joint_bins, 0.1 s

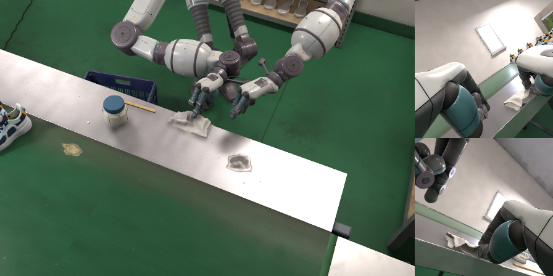R joints 71 49 -51 112 -33 -109 89, 766 -434 833, 45 -64 -62, 26 -57 78, 0, tips 20 47 154, 25 64 155, 9 56 78. L joints 128 9 -111 74 39 7 58, 856 -320 878, 22 -58 -79, -28 74 -62, 0, tips 30 -55 100, 26 -59 153, 8 -54 93. Torso joints 302. Camera 1678 -797 1997, -55 25 -80, 37 93 4

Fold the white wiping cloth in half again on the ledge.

128 128 129 127 129 129 128 0 128 128 128 128 128 128 128 128 128 128 128 128 128 128 128 128 0 128 128 128 128 128 128 128 128 128 128
